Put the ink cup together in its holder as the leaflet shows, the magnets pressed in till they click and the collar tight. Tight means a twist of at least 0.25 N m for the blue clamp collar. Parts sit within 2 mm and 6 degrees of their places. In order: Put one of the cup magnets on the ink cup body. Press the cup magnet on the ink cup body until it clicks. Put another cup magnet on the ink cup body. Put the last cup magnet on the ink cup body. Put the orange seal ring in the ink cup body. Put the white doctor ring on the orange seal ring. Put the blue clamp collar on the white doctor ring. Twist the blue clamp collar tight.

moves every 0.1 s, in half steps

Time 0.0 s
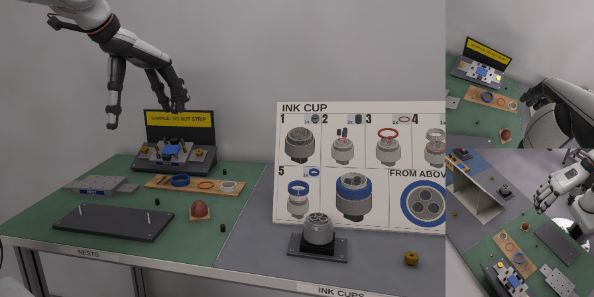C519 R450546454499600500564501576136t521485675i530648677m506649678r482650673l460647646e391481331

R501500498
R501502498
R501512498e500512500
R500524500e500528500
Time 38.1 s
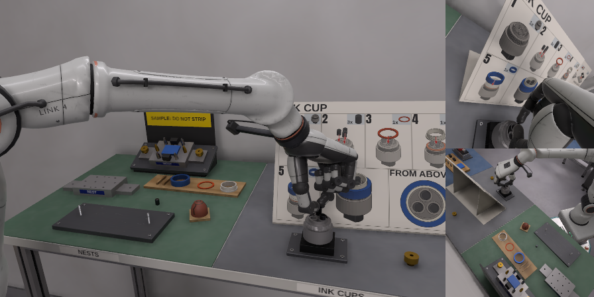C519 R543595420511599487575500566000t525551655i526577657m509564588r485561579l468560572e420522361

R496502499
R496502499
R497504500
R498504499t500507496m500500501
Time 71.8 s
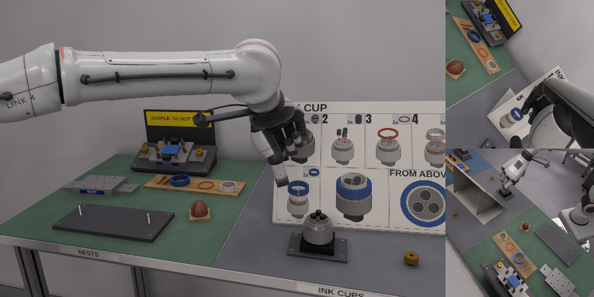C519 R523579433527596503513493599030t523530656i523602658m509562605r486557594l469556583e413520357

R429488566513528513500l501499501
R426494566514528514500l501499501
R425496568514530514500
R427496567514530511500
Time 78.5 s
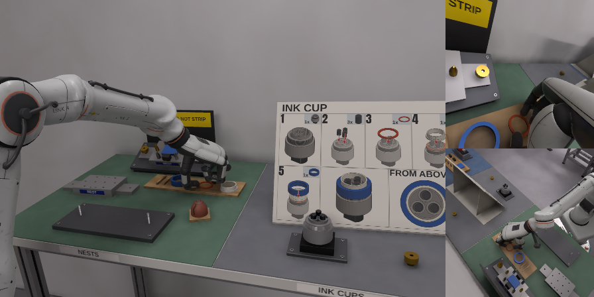C519 R479615500494599514593500537020t524537654i524596656m509562600r486558589l470556580e414526382

R500490497t500499500
R501484498i500501500
R500480497
R500478497m500500502r500500502l500500502
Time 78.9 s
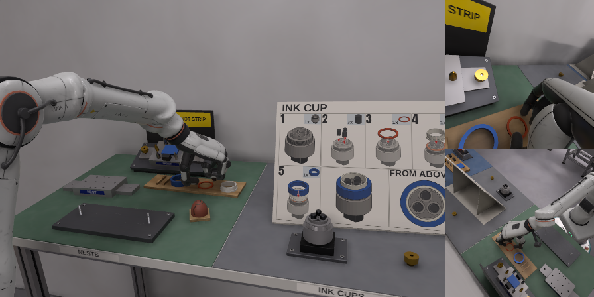C519 R479612500494599515593500537021t524537654i524597656m509562600r486558589l470556580e413525382

R500480497m500500504r500500503
Rm500500504l500500503
Rm500500503r499499502
Rr499499502l500499502
Rm500500501
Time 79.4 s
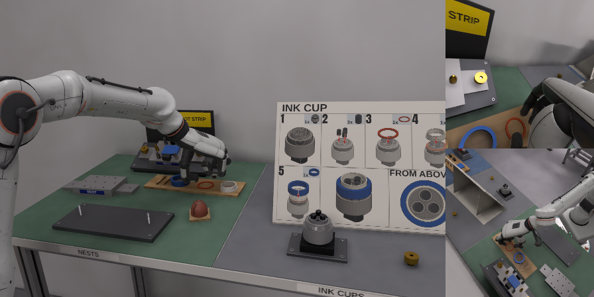C519 R479610500494599514593500537022t524536654i524597656m509562605r486557593l470556584e413525381

R500496497501500498500t500497500i500503500r500500501
R498490496503500497500t499495502i499505502
R495484493506502492500
R493474489510504485500
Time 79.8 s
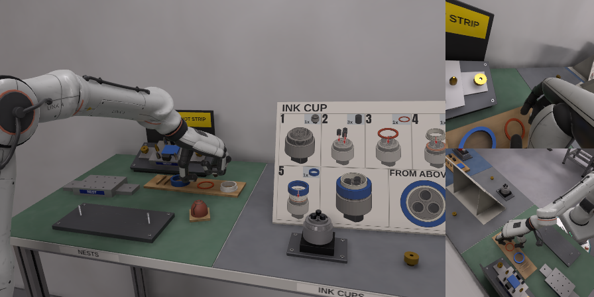C519 R479608500497599517593497536028t523532656i523602658m509562605r486557594l469555585e412524379

R490466487512504482500
R490460487515504479500
R490464487515504479500
R493472489510504485500
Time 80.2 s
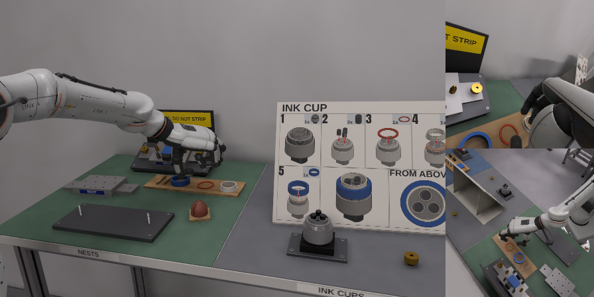C519 R478602498511596526593481533029t523532656i523602658m509562605r486557594l469555585e407522371

R495482493508502491500
hold
R500498497
hold
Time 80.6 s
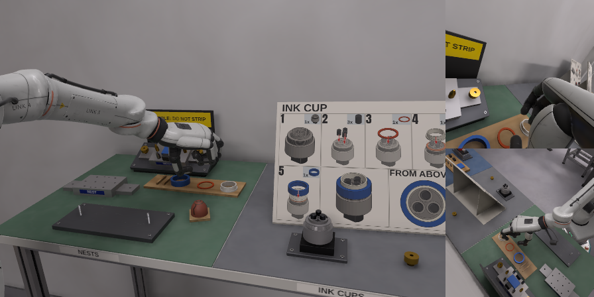C519 R478599497517594530592474530029t523532656i523602658m509562605r486557594l469555585e406521369

hold
R501502498499500502500
R502508501496500505500
R505518504492498509500
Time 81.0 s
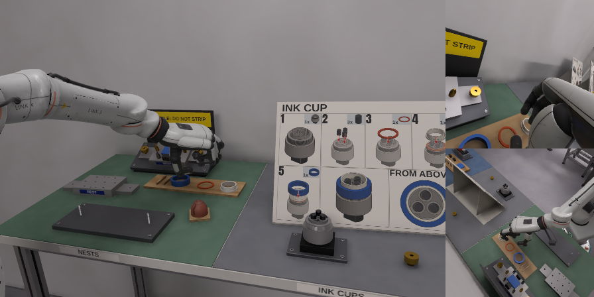C519 R478600498514595528592477531029t523531656i523602658m509562605r486557594l469555585e406521370

R506528505490496512500
R508534506489496517500
R509538508488496518500
R509534508489496517500
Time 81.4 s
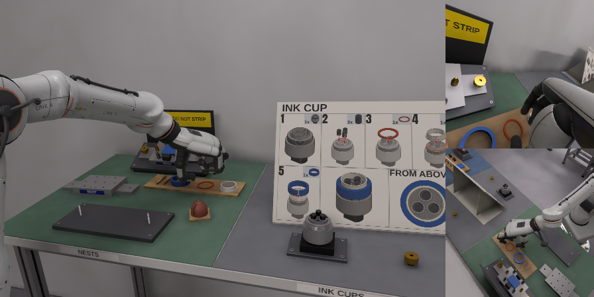C519 R478607499503598520593490535029t523532656i523602658m509562605r486557594l469555585e410523377

R505530507490496515500
R502520504492498509500
R503512500495500506500
hold
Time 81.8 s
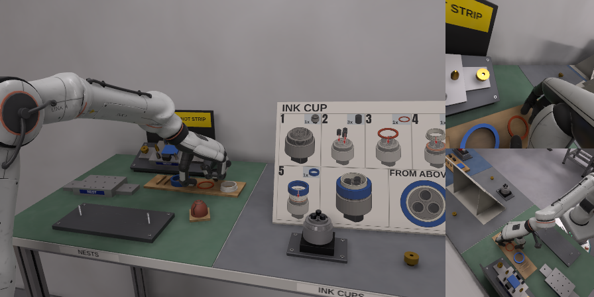C519 R479613500494599514593500537029t523532656i523602658m509562605r486557594l469555585e413525382

R501500498
hold
hold
R500502497t500501498i500499498
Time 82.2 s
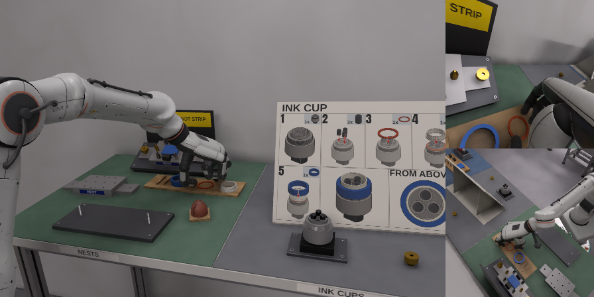C519 R479613500494599514593500537029t523532656i523602658m509562605r486557594l469555585e413526382

R501506496
R501506496
R498504496502498501500
R498504496
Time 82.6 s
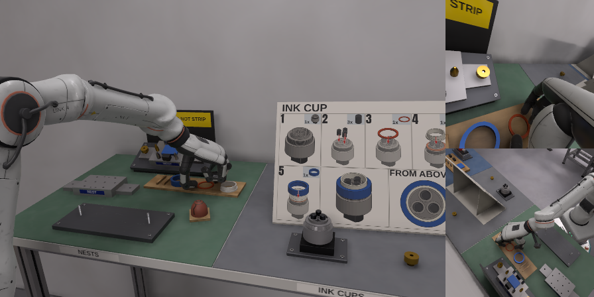C519 R479615500494599514593501538027t523532654i523601656m509562605r486557594l469555585e414526382

R500502497
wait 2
Rt501502500i500499500
Rt501504500m500500499r500500498l501500499
Rm500500497r500501497l501501497
R500500497i500499500m500500496r500501497
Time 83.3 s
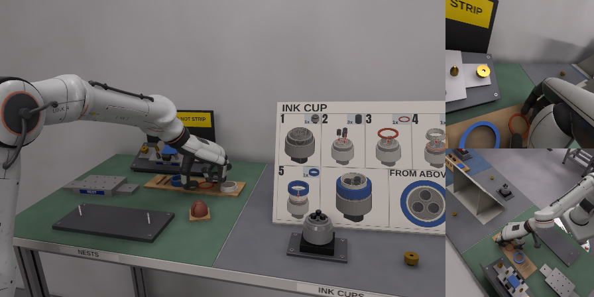C519 R479615500494599514593500538024t524535654i523600656m509562604r486557592l470556583e414526382

Rr500501497l500501497
Rm500500498
hold
Rm500500499
Ri500499500
hold
Rt500501500
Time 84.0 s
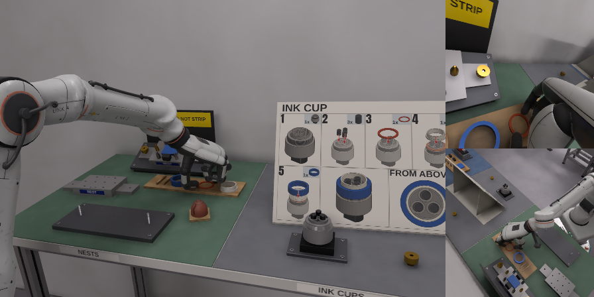C519 R479615500494599514593500538023t524536654i524600656m509562600r486558589l469557580e414526382

hold
hold
Ri500499500m500500499r500500499l501500499
Rt500501500
Rm500500498r500500498
Ri500499500l500500499
hold
Rt500501500r500501499
Ri500499500
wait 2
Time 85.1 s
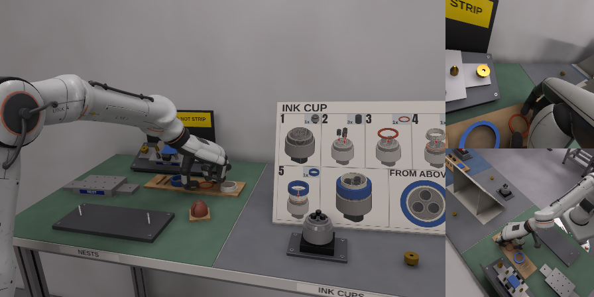C519 R479615500494599514593500538021t524537654i524599656m509562598r486558587l469557579e414526382

R500494497
R501488498m500500501r500500501
R500482500l501500501
R498480499m500500502r500500502
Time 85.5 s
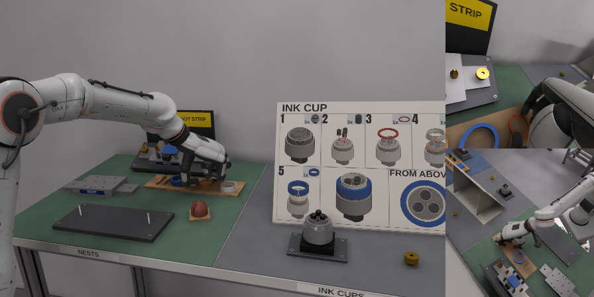C519 R479613500494599514593500538021t524537654i524598656m509562599r486558588l470557579e413525382

R500480497l501500501
R500480497l500500501
Rm500500501r500499501
Rt500498500m500500506r499500503l500500502
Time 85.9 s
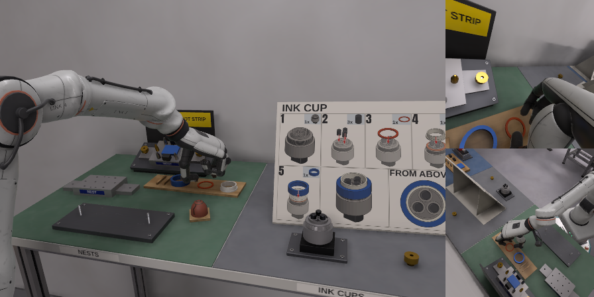C519 R479610500494599514593500538021t524538654i524598656m509562601r486558589l469557581e413525381

Ri500499501l500500502
Rr500500503l500500502
Rl500499502
Rr500499502
R500496497t500497500i500503499l501499501
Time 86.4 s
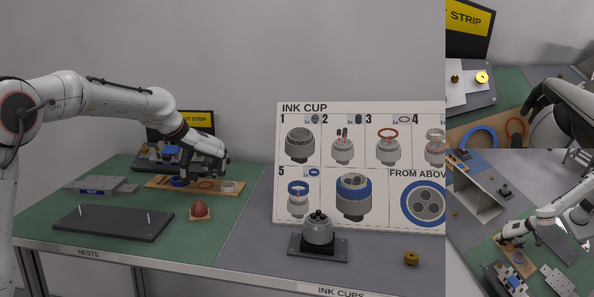C519 R479610500494599514593501538022t524536654i524597657m509562606r486557593l469556584e413525381

R498492496503500497500t499495502i499505501l501500501
R497488495505502494500
R495480491508502491500
R494476488509504486500
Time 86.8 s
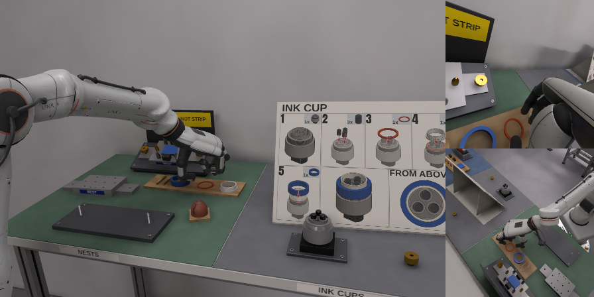C519 R478607499499598519593494536029t523531656i523602658m509562606r486557594l470556585e411524378

R494470488511504483500
R492468488512504482500
R492468488512504482500
R495476491510504485500
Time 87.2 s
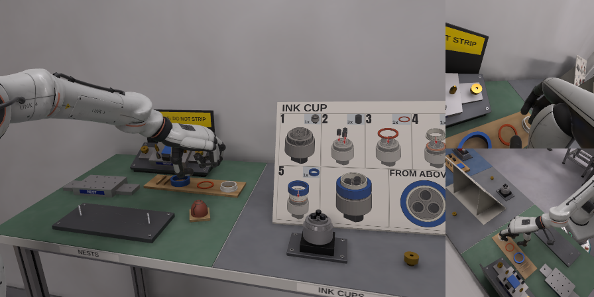C519 R478600497513595527592478532030t523531656i523602658m509562606r486557594l470556585e407522371

R497484495508502491500
R498490496504502495500
R498494496
hold
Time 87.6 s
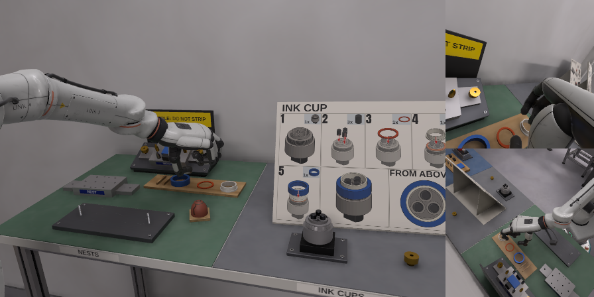C519 R477599497517594529592474530030t523531656i523602658m509562606r486557594l470556585e406521369

hold
hold
R501504498499500502500
R503510500496498505500
R505518504495498509500
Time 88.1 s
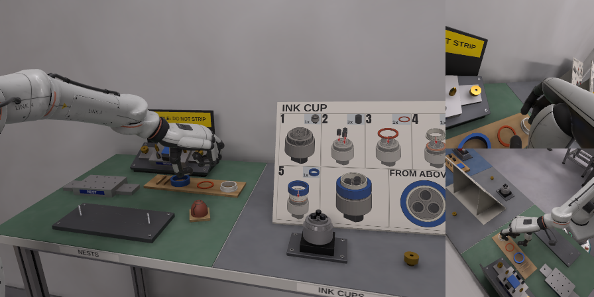C519 R478600497514595528592477532030t523531656i523602658m509562606r486557594l470556585e406521370

R505526507491498514500
R508534509489496517500
R508538509488496518500
R508536509489496517500
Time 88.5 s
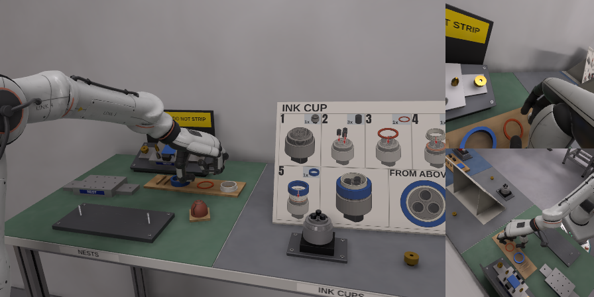C519 R478609499501598519593492535030t523531656i523602658m509562606r486557594l470556585e410523377

R506528508491496514500
R505520504494498511500
R503512500497498507500
hold
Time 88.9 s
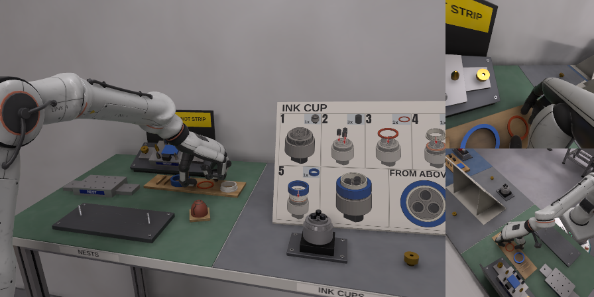C519 R479613501494599515593500537030t523531656i523602658m509562606r486557594l470556585e413525382

R500498497500500500500
hold
hold
R500504497t500501499i500499499
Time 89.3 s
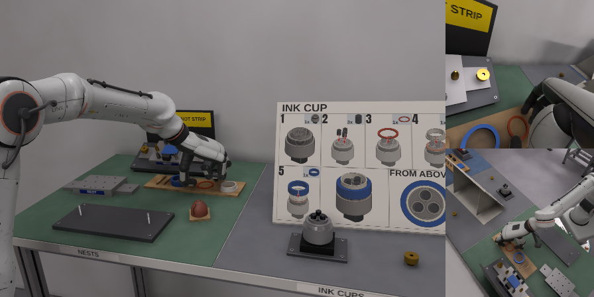C519 R479613501494599515593500537030t523531656i523602658m509562606r486557594l470556585e413525382

R498508499
R498508499
R500504497
R500502497
R500504497t500501500
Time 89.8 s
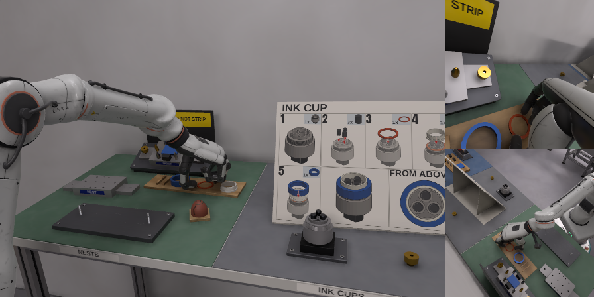C519 R479615501494599515593500537028t523532655i523601657m509562606r486557594l470556585e413526382

Rt500500501
Rt500502500i500497499m500500498r500500498l500500498
Rt501504499i501496498m500499495r500500496l501500496
Rt500503499i500497499r500500496
R501502498t500499501i500502501m500500502r500500502l500500502
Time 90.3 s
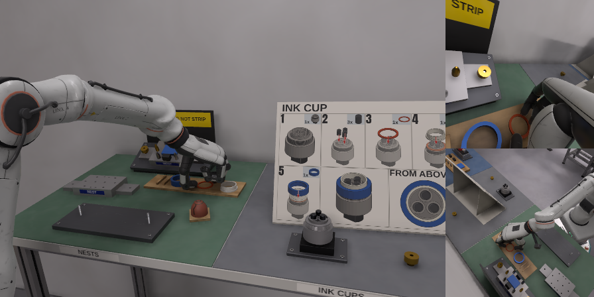C519 R478615501494599515593500537024t524534654i524598655m509561602r486557591l470556582e413526382

Rt500500501i500501501
Rt500502500i500499500m500501501r500500501l500500501
Rt500502500m500500498r500501498l501500498
Rm500500497r500501497
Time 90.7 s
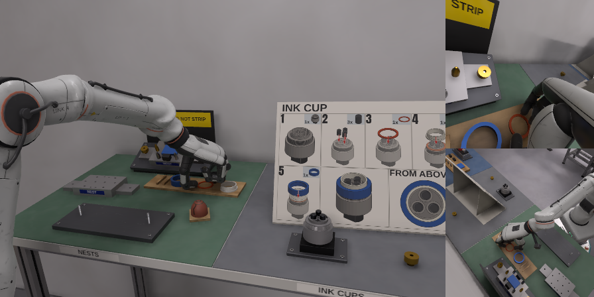C519 R479615501494599515593500537024t524534654i524598656m509562603r486557592l470556583e414526382

R500500497t500502500m500500497r500501497l501501498
hold
Rl500500499
Rm500500499
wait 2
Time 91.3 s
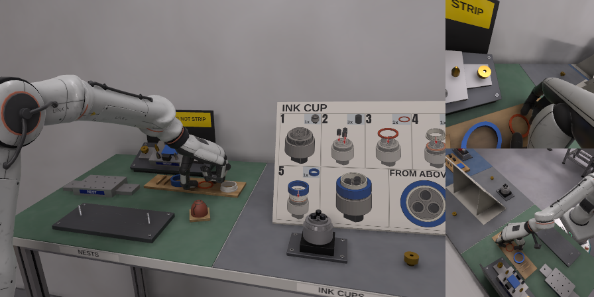C519 R479615501494599515593500537023t524536654i524598656m509562600r486558589l470556581e413526382

R500494497
R501488498
R501482498500500500500
R500480497m500500501
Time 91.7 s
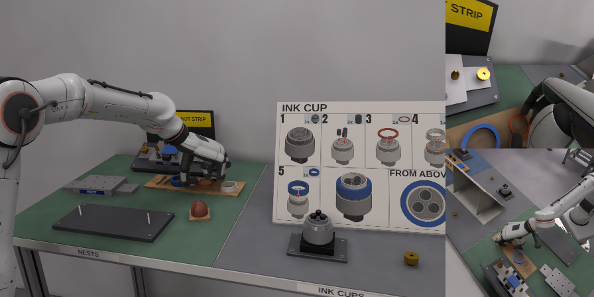C519 R479613501494599515593500537023t524536654i524598656m509562600r486558589l470556581e413526382

R500480497r500500501
R500482497l501500501
R500488497m500500501
hold
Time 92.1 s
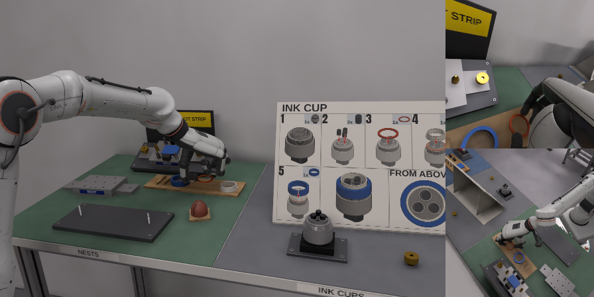C519 R479610501494599514593500537023t524536654i524598656m509562601r486558590l470556581e413525381

hold
R503486493
R507472485
R514454470
R518444455
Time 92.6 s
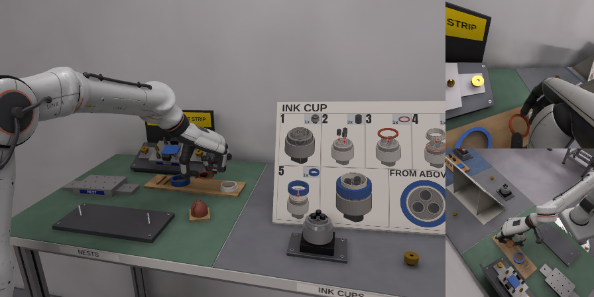C519 R480605498494599515593500537023t524536654i524598656m509562601r486558590l470556581e412524378

R520440437
R522440422
R520450408
R520466400
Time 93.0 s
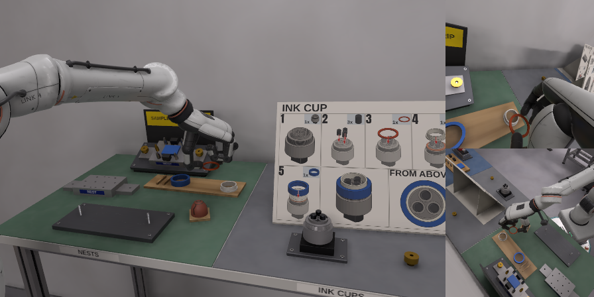C519 R485593482494599515593500537022t524536654i524598656m509562601r486558590l470556581e408521366

R520480393
R523486395
R532492394
R539496398497502500500
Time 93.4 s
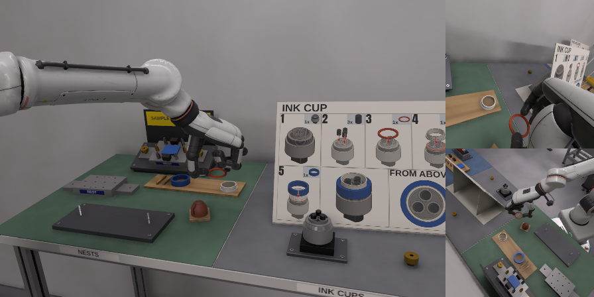C519 R490590459494599516593500538023t524536654i524598656m509562601r486558590l470556581e400519352

R550498407
R562496411
R571496419
R582494425497500500500
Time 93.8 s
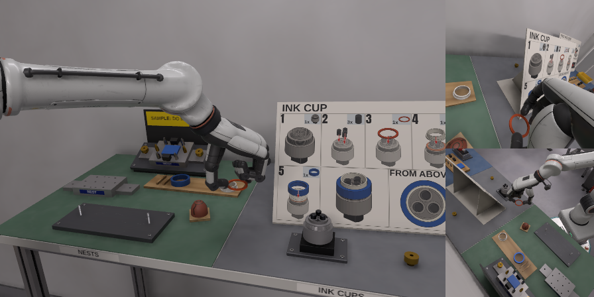C519 R503589440494599515593500537022t524536654i524598656m509562601r486558590l470556581e397519349

R588494433
R591494442
R594496445
R593498449
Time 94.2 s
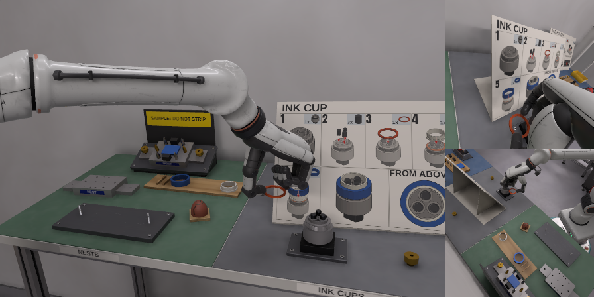C519 R523588427493599515593501538023t524536654i524598656m509562601r486558590l470556581e406519355

R583502454
R574510460
R552516470
R535520479
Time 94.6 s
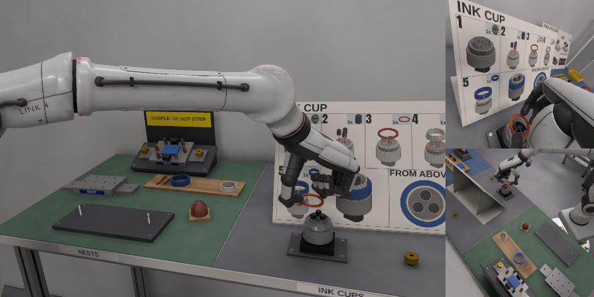C519 R539590418492599515593502538022t524536654i524598656m509562601r486558590l470556581e417521358

R515516491
R505512497
hold
hold
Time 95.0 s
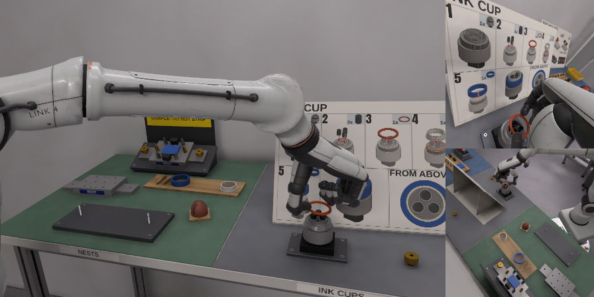C519 R541593417493599514593501537022t524536654i524598656m509562601r486558590l470556581e419521358

hold
hold
R498500499
hold
R497500500
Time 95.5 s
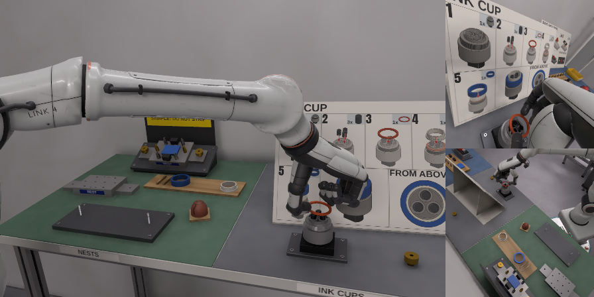C519 R541593417494599514593500537023t524536654i524598656m509562601r486558590l470556581e419521358

hold
hold
hold
R497508500
R497516500
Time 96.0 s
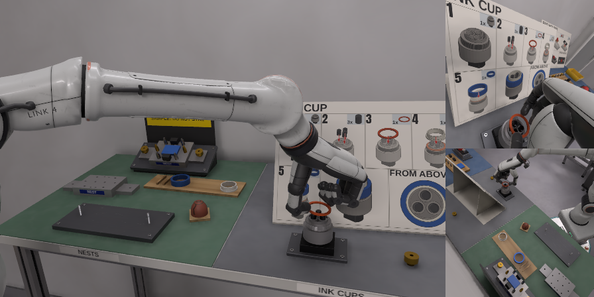C519 R541594417494599514593500537023t524536654i524598656m509562601r486558590l470556581e419521358

R498516499
R498510499
R498508499
R498506499
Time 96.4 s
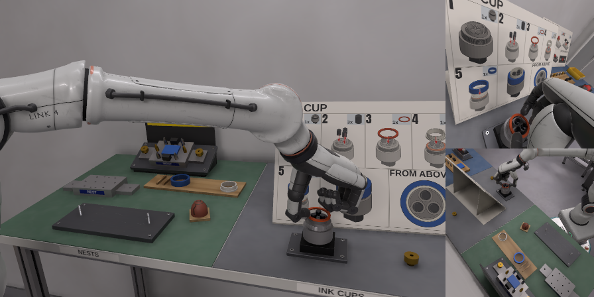C519 R541597417494599514593500537023t524536654i524598656m509562601r486558590l470556581e419521358

R498504499
R498502499
hold
hold
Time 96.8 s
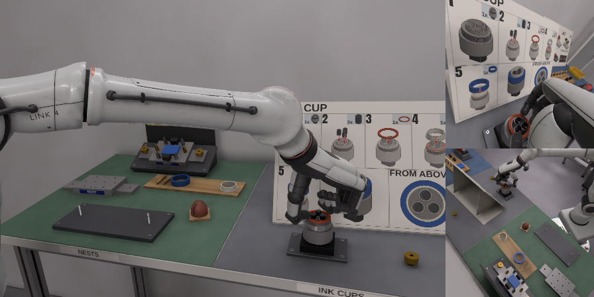C519 R541598417494599514593501537023t524536654i524598656m509562601r486558590l470556581e419521358

Rt500501500
hold
hold
R500498500
hold
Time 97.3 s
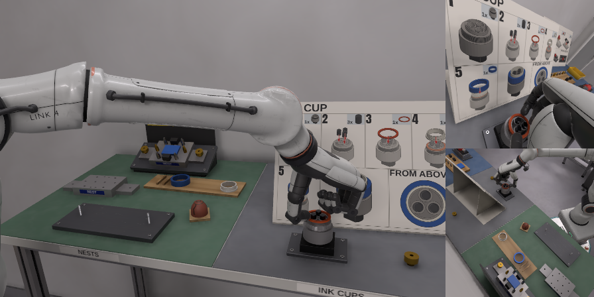C519 R541598417494599514593500537023t524535654i524598656m509562601r486558590l470556581e419521358

hold
hold
R497498497
hold
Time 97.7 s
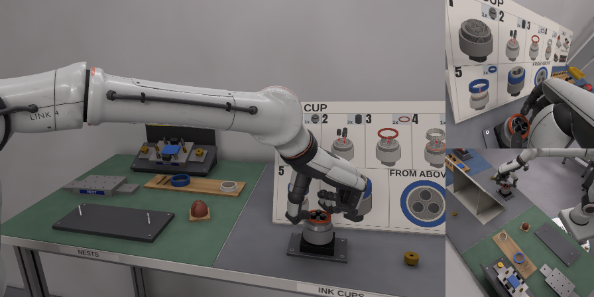C519 R541598417494599514593500537023t524535654i524599656m509562601r486558590l470556581e419521358

hold
hold
Rt500501500i500499500
Rt500501500i500499500
Rt500499500i500501500
